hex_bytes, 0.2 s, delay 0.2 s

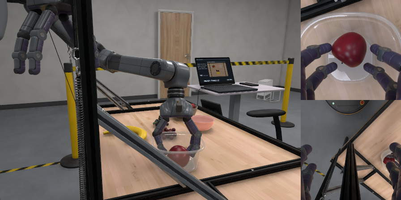R -201 26 508, 0 100 0, 44 0 90, 151, tips 22 -87 176, 22 87 176, -22 87 176, -22 -87 176. L 86 325 676, -1 94 -33, -100 0 3, 75, tips 22 47 175, 22 -47 175, -22 -38 175, -22 38 175. Camera 374, 0 22 98, 100 1 0

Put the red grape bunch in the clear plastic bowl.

80080080080080080000080080080080080080080080080080080080083A7F67168008008007D580080080080080080080080280E800800800
